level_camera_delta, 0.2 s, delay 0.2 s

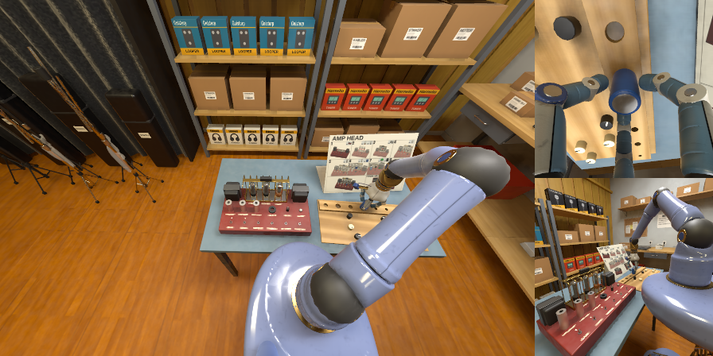R 465 735 417, 0 100 0, 71 0 71, 39, tips 0 -28 146, 24 14 147, -24 14 146. Base. Head 0 52. Camera 794, 0 79 61, 100 0 0

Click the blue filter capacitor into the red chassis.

R500500500500500500488t500507501i497498500m507496500 B500500500
